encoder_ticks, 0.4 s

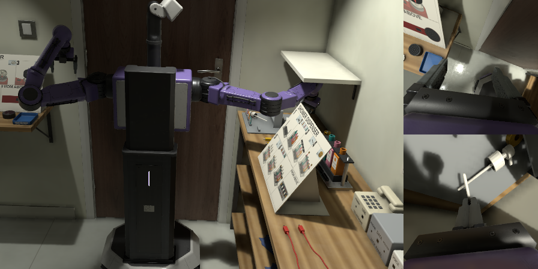R joints 94 123 92 81 -54 -84 21, 263 -771 77, 46 -10 -88, 60 77 23, 4. L joints 106 123 126 138 -20 -138 -101, 257 449 252, 41 14 -90, 19 -98 -7, 94. Torso joints 626. Base. Camera -1715 -136 828, 91 -5 -41, -3 -100 5
3117,3443,3094,2969,1428,1094,2291,4,3260,3450,3479,3619,1818,475,894,94,626,0,0,2048

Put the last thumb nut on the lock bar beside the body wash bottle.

3150,3483,3094,3047,1385,985,1871,0,3258,3450,3482,3618,1820,474,895,94,626,0,0,2048
